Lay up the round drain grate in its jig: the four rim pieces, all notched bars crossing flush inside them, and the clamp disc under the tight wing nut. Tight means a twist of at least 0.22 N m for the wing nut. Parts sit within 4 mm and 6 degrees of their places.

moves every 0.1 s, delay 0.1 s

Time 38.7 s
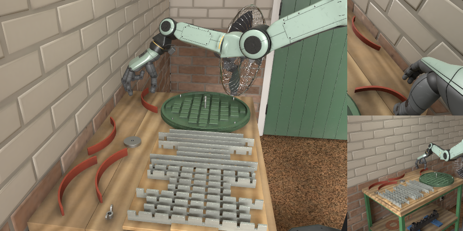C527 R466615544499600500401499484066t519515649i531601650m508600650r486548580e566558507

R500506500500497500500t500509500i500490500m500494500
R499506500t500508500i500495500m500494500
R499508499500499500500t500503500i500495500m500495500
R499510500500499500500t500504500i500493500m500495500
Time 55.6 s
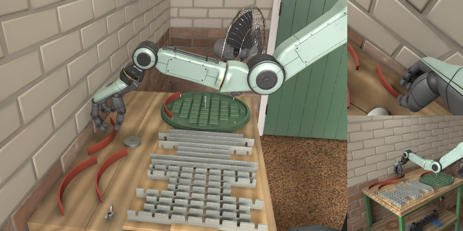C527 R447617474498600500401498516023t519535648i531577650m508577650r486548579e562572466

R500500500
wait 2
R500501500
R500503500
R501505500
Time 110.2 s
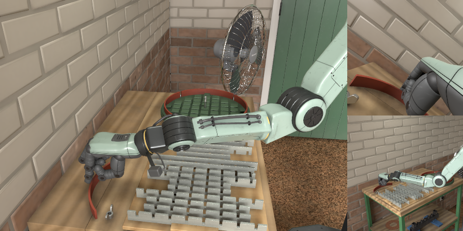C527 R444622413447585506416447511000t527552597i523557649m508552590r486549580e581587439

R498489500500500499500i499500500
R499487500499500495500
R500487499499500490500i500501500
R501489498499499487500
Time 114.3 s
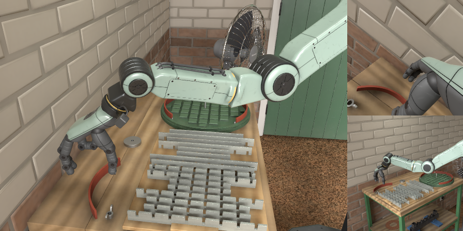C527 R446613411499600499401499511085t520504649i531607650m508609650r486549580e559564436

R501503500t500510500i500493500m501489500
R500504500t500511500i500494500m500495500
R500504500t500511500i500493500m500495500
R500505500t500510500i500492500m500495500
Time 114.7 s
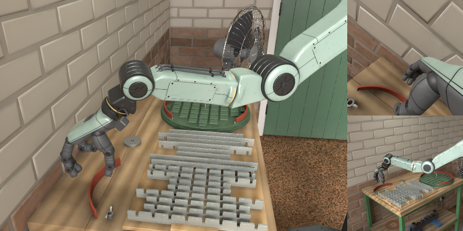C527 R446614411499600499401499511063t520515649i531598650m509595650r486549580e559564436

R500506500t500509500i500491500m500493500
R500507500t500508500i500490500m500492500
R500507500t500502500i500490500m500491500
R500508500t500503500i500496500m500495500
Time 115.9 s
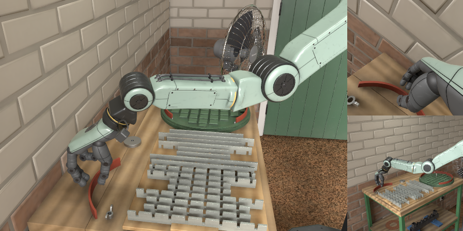C527 R446621411499600499401499511025t520534648i531578650m508578650r487549580e559565436

Ri500502500m500500501
Rt500500501i501498501m500498501r500500501
Rt500504500i500495500m500495500
Rt500505500i500494500m500494500
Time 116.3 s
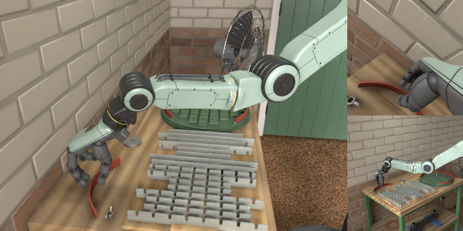C527 R446621411499600499401499511023t519535649i531577650m508577650r486549580e559565436

Rt500505500i500493500m500494500
Rt500504500i500494500m500495500
Rt500504500i500493499m500494499
Rt500504500i500494500m500494500
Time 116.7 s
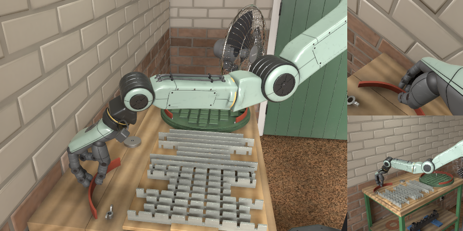C527 R446621411499600499401499511008t520542649i531568651m508569650r487549580e559565436

Rt500504500i500499500m500495500
Rm500499500
Rt500506498i499495498m500498498r500500499
Rt501513495i498491497m500494496r500500496
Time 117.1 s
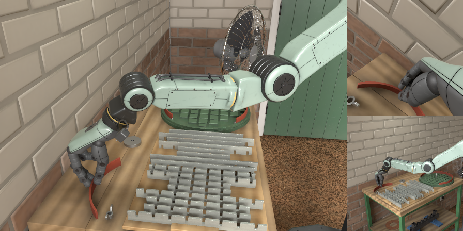C527 R446621411499600499401499511002t520544649i531565651m508565651r487549580e559564436

Rt502518493i497488496m499491495
Rr500500496
Rr500500497
Rt502518493r500500497
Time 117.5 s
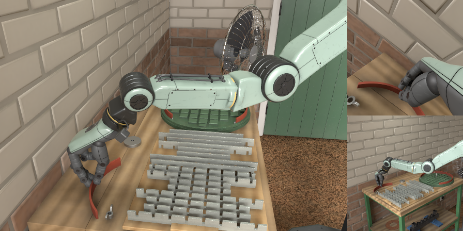C527 R446621411499600499401499511000t519546648i531563650m508564649r487549576e559565436

Rr500501497
hold
Rr500501497
hold
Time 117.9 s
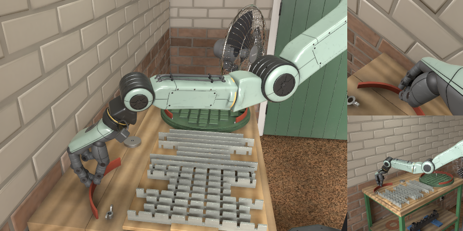C527 R446621411499600499401499511000t519546648i530563650m508564649r487550572e559565436

Rt501511497i499494498m500495498
Rt500502500i500499500m500499500r500500501
Rt500499500i500501500m500501500r500500502
hold
Rt500500499i500501499m500501499
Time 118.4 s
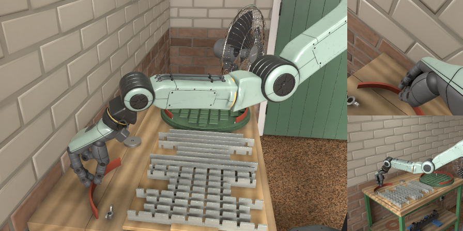C527 R446621411499600499401499511002t519544649i531564651m508565650r487550571e559565436

Rt500499500m500501500
Rt500496500i500504500m500504500
Ri499504500
Rt500498500i499504500m500503500r500499502
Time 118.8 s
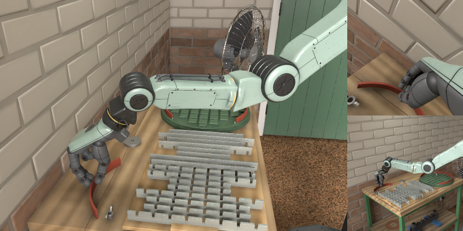C527 R446621411499600499401499511007t519542648i531567650m508568649r487550571e559565436

Ri500504500m500502500r500499505
Rt500501500i501502500r500499506
Rr500499505
hold
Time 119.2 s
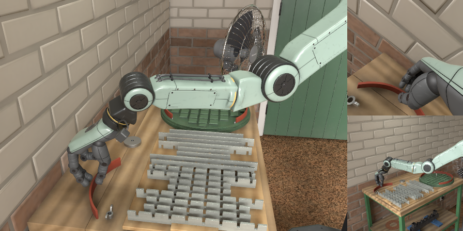C527 R446621411499600499401499511011t519541648i531571650m508571649r487549577e559565436

Rr500500502
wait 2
R500501501
R500502501
R501502500
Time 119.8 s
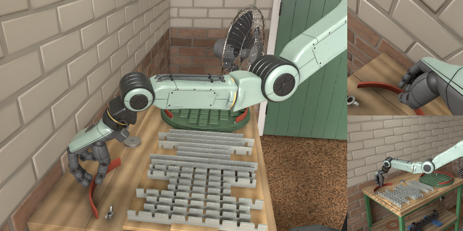C527 R446621411499600499401499511011t519541648i531571650m508571649r487549580e559565436

R501502500
hold
R500500500
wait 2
Rt500502500i500497500m500498500
Rt500504500i500495500m500496500
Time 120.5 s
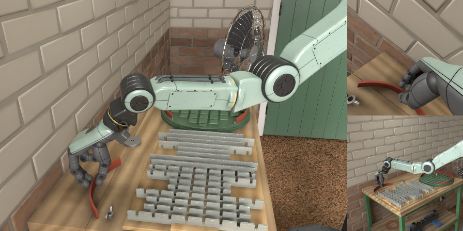C527 R446622411499600499401499511011t519541648i531571650m508571649r487549580e559565436

Rt500504500i500495500
Rt500504500i500494500m500496500
Rt500504500i500495500m500496500
Rt500499500i499499499m500496500
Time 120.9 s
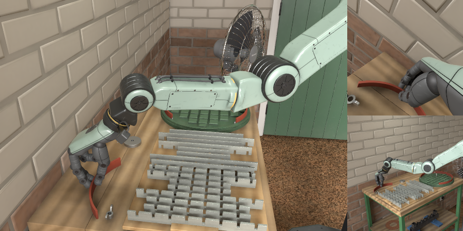C527 R446622411499600499401499511002t519545649i531566650m508566650r487549580e559565436

Rt501505498i499496498m500499499
Rt502513495i498493497m500496497r500500497
Rt502520493i498490497m499494496r500500496
Rm499493496
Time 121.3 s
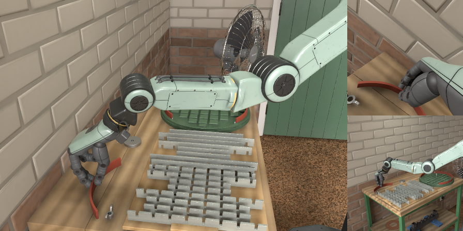C527 R446622411499600499401499511000t519546648i531564650m508565649r487549579e559565436

Rr500500497
Rr500500497
Rm500493497r500500497
R500499500r500501497
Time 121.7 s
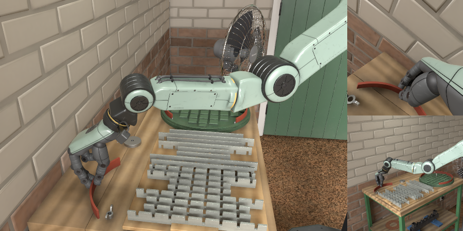C527 R446622411499600499401499511000t519546648i531563650m508564649r487549574e559565436

R500495500r500501497e501496500
R500488500e501489500
R500480500r500501497e501483500
R500475500e500481500
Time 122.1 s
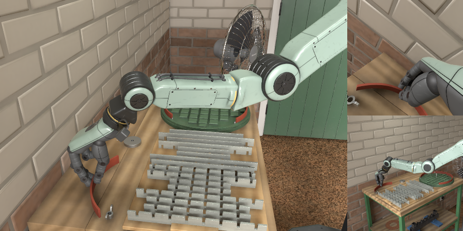C527 R446620411499600499401499511000t519546648i531563650m508565649r487550570e559563436

R500477500e500482500
R500480500r500501499e500483500
R500482500e501483500
R500482500e501482500
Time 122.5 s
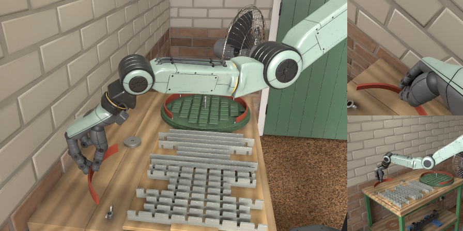C527 R446610411499600499401499511000t519546648i531563650m508565649r487551568e559555436

R501482500e501482500
R501481500e501482500
R500481500e500482500
R500482500e500482500
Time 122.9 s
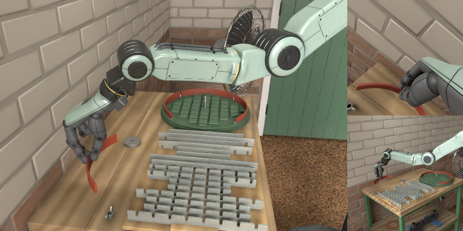C527 R446602411499600499401499511000t519546648i531563650m508565649r487551568e559547436

R500482500e500482500
R500482500e500482500
R500482500e500482500
R500482500e501482500
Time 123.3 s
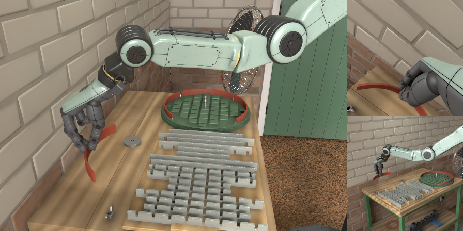C527 R446595411499600499401499511000t519546648i531563650m508565649r487551568e559540436

R500482500e501482500
R501484500e501482500
R501489500e501484500
Re501492500
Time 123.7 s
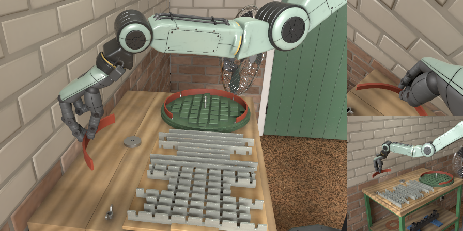C527 R446587411499600499401499511000t519546648i531563650m508565649r487551568e559532436

hold
hold
hold
hold
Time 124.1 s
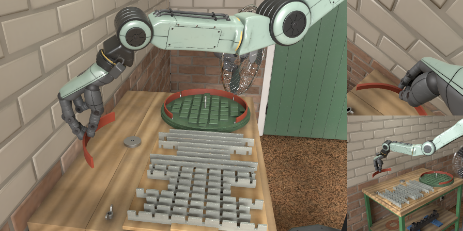C527 R446587411499600499401499511000t519546648i531563650m508565649r487551568e559530436

R505499504500498500500
R510501508500495500500
R517503513500493500500
R523503517500491500500
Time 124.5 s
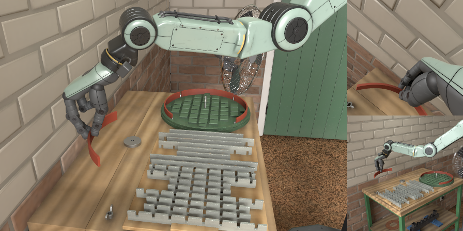C527 R448587413498600499400499508000t519546648i531563650m508565649r487551568e562533437

R530505522500487500500
R535506526500485500500
R537507528500484499500
R536506527500483499500
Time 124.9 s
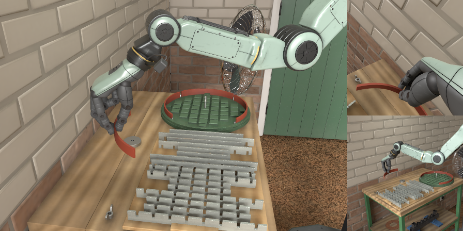C527 R463590423497600499401497487000t519546648i531563650m508565649r487551568e574548446

R533504527500483499500
R532504527500483499500
R530504527500483499500
R530505526500484498500
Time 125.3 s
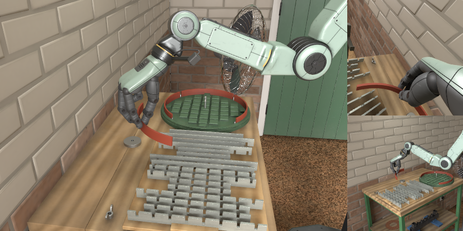C527 R476591434497600499406497465000t519546648i531563650m508565649r487551568e586557455

R528505527500484498500
R525506528500483499500
R523507528500483499500
R522507528500484498500
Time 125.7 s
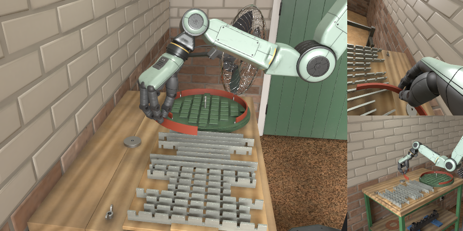C527 R489594447498600499420497440000t519546648i531563650m508565649r487551568e593561461

R523506529501484498500
R523505529501483498500
R522505528500483499500
R521505528500483499500
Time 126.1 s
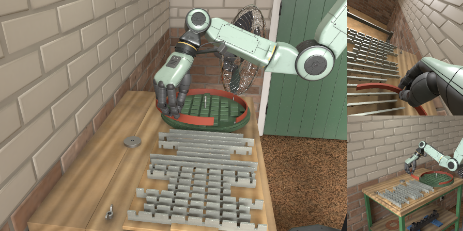C527 R499597459499600499438499422000t519546648i531563650m508565649r487551568e596562467

R521506528501484498500
R521506528501484498500
R523508528500483499500
R525511527500484499500
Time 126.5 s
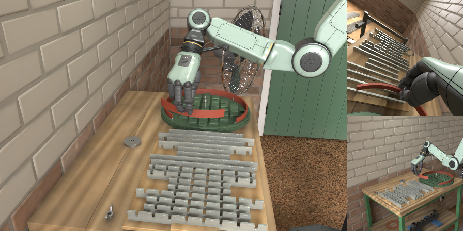C527 R509600471499600500459499409000t519546648i531563650m508565649r487551568e596562473

R526512524501485499500
R524512520501487499500
R517514514500492499500
R510515507500496499500
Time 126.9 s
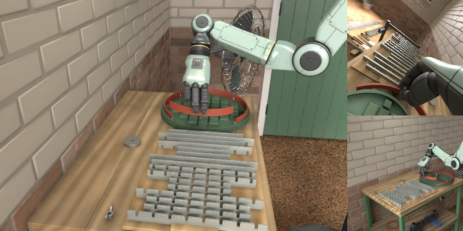C527 R518605480499600500477500403000t519546648i531563650m508565649r487551568e599563476

R505513503501498499500
R502509501
hold
R500501499
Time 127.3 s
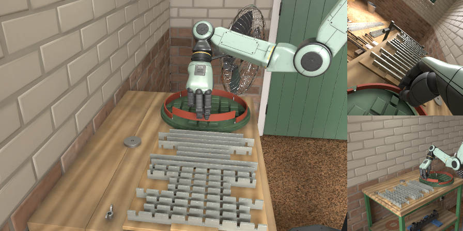C527 R521611482500600500481500402000t519546648i531563650m508565649r487551568e600563477

hold
R500499500
hold
R500499501
R499500501500501499500
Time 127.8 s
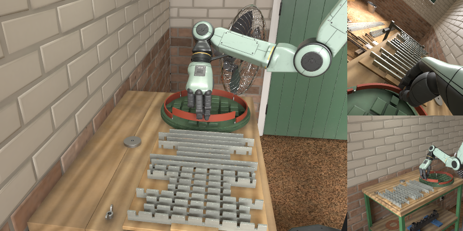C527 R521611482500600500481500402000t519546648i531563650m508565649r487551568e600563477

R499501500
R499502500500502499500
R499503500500502499500
R499503500
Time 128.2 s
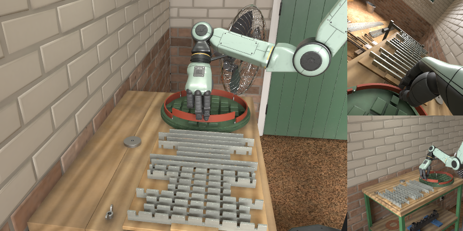C527 R521612482502600500479500402000t519546648i531563650m508565649r487551568e599563477

R499503500500501500500
R500504500
R500503500
R500502500
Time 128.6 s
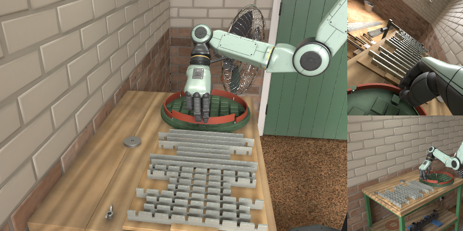C527 R520614482502600500478500402000t519546648i531563650m508565649r487551568e599563477

R500502500
hold
R501500500t503518494i498492497m499492496
hold
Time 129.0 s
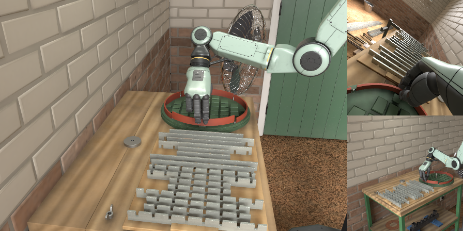C527 R520615482502600500478500402000t519546648i531563650m508565649r487551568e599563477

hold
hold
R500500500
R501501500
R501501499
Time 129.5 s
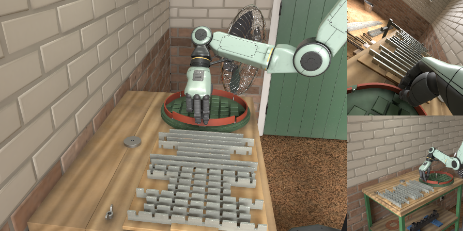C527 R521615482502600500478500402000t519547648i531563650m508565649r487551568e600563477

R501501499
R500501499
R500502499500499499500
R500501500
